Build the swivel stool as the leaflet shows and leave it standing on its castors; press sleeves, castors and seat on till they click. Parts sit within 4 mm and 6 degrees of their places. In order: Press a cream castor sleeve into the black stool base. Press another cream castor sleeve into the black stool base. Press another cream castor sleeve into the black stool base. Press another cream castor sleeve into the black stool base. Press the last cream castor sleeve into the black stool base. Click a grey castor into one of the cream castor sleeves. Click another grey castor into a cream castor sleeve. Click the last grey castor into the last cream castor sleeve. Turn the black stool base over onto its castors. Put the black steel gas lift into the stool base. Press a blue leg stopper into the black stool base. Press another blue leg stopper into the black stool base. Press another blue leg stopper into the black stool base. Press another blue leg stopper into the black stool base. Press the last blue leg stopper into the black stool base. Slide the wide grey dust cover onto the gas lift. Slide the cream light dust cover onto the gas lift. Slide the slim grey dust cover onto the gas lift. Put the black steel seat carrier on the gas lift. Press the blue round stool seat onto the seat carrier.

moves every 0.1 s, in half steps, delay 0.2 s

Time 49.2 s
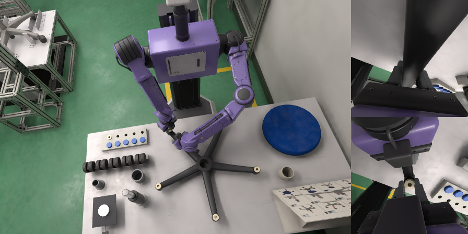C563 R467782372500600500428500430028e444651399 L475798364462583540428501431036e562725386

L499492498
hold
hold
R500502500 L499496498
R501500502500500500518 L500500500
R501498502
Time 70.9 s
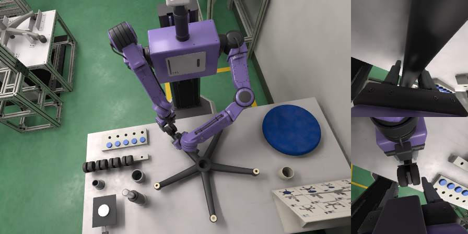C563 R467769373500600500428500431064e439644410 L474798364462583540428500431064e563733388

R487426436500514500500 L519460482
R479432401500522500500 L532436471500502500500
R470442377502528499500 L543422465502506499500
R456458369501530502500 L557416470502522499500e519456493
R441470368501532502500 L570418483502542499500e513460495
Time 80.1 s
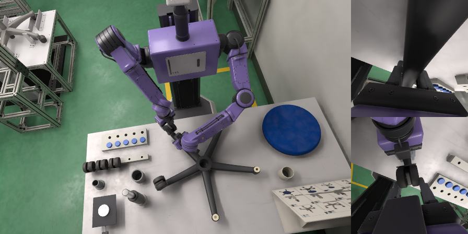C563 R466767373500600500428500431050e428645407 L475798364461583540428500430036e563737390

R500514500 L500498500
R500512500 L500494500
R500510500 L500490500
R500508500 L500484500
R499510503 L500480500
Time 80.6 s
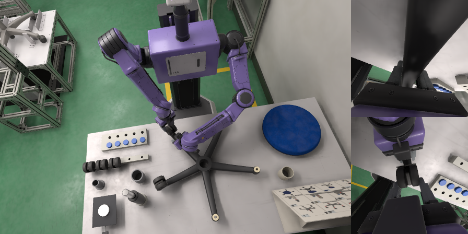C563 R466770373500600500428500431050e430646405 L475798364461583540428500431036e563737390

hold
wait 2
R497508503
R497502503 L499486498
R497498503 L499492498
R497498503 L501498497
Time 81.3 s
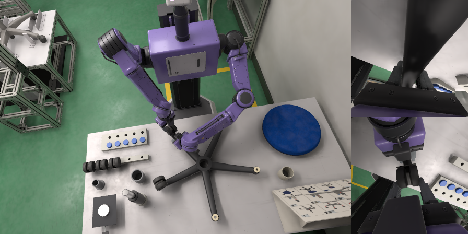C563 R467770373501600500428501431050e429646405 L475797364461583541428501431036e563737390

L501504497
hold
R499500503 L503504497497502499528
hold
hold
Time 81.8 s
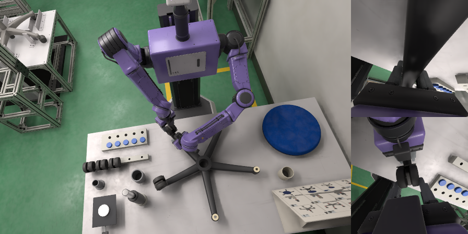C563 R466770373500600500428500431050e430646405 L474797364461583541428500431036e563737389

hold
L503500501
L511482494
L520460484
L532436471e523468492
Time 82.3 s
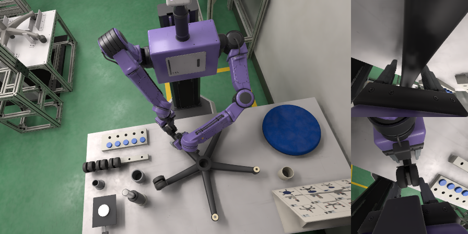C563 R466770373500600500428500431050e430646405 L475797364462583540427500431064e563736389

L541422468500504500500e522464490
L556416473500520500500e520460491
L570418487500540500500e516458490
L581428500502558499500
L589442510502568499500
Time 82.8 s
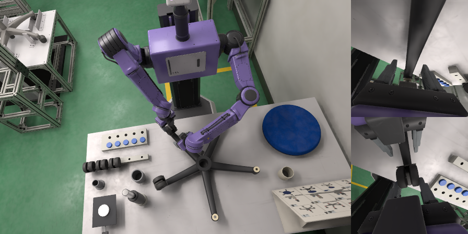C563 R466770373500600500428500431050e430646405 L483784358464583542424500435064e567731388

L600460512502572499500
L612478514502574499500e524478502
L621490515502574499500
L625498516502576499500
L620510513500576500500
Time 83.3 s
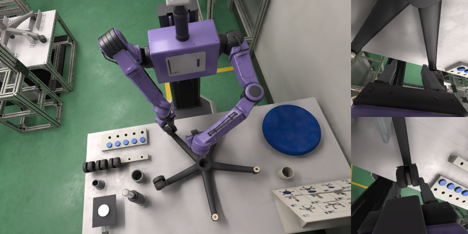C563 R466770373500600500428500431050e430646404 L502774360487583554403500476064e571723387

L613524512499574498500
L599536508501572497500e527494509
L586542507501566497500e519492506
L566538506501554497500e511494502
L546530504502540499500e510496503
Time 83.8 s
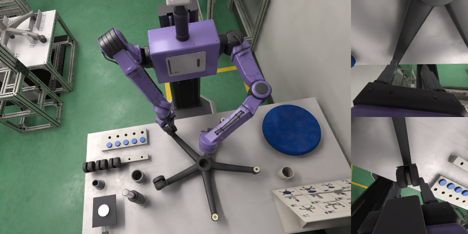C563 R466770373500600500428500431050e430646405 L525778362515583553404500527064e578721389

L527518503500524500500e507498502
L513508501
hold
hold
hold
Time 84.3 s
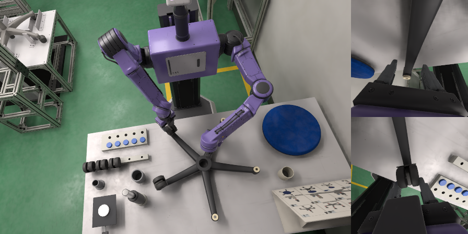C563 R466770373500600500428500431050e430646405 L533783363527583549413500549064e581720389

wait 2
L504514511500498500494
L508528523
L514544533
L516552539500498500500
L516554539
L516552537
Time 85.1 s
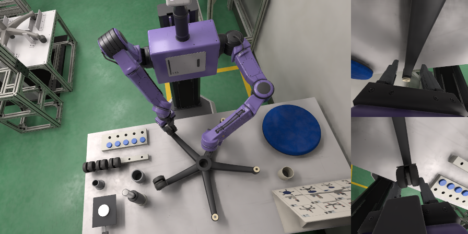C563 R466770373500600500428500431050e430646405 L534787366527583549412500548058e584724391

L514544531
L511534524e514528516
L507522514
hold
hold
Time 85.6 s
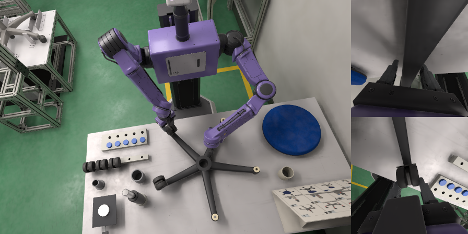C563 R466770373500600500428500431050e430646405 L537796372526583549412500547058e587729394

L500500500500500500460
L500500500500500500460
L500500500500500500463
hold
hold
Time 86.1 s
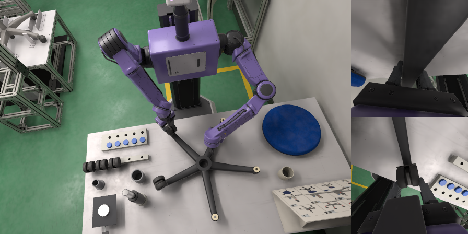C563 R466770373500600500428500431050e430646405 L538798373526583549412500547036e588730395

hold
hold
hold
R500498500500500500514
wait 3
R500496500 L500498500
R500476500
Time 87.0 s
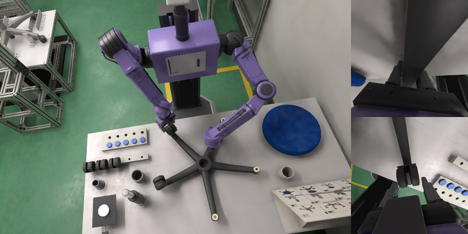C563 R466770373500600500428500431064e430646405 L538798373527583549412500547036e588730395

R496450495500500500497
R486432467500506500500
R471428434500514500500
R456436399500522500500
R445446380500526500500e463518480
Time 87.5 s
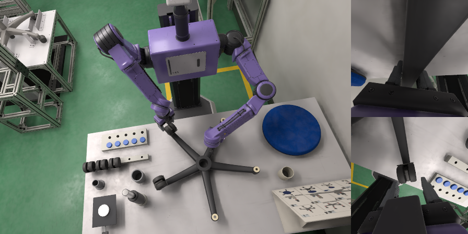C563 R465762370500600500427500432061e426645408 L538798373527583549412501547036e588730395

R432460372500528500500e467524467
R417470373501528502500e468528460
R402482385501528502500e469530462
R390490398499528503500e465532468
R377498415498528501500e459530477
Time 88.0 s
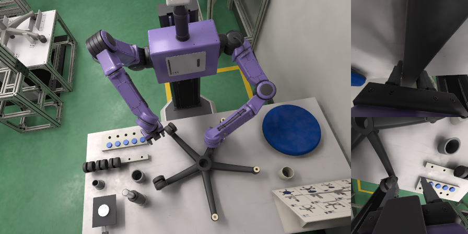C563 R452752346501600501416501446061e417648405 L538798373527583549412501547036e588730395

R367502429498526501500e453528483
R360508449498526501500e450526491
R360518466499524503500e449526495
R369536486499524503500
R382552499499522503500
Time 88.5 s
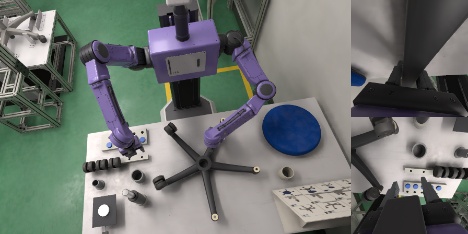C563 R427752330501600501407501463061e408654400 L538798373527583549412501547036e588730395

R393566510498520501500
R401572515500520500500
R407574519500518500500
R414570521500518500500
R430558517499514503500
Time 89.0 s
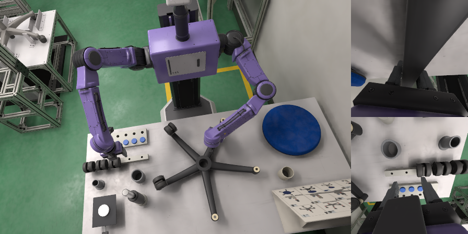C563 R403764330501600500402501478061e399660399 L538798373527583549412501547036e588730395

R447542511499512503500
R469526507
hold
hold
hold
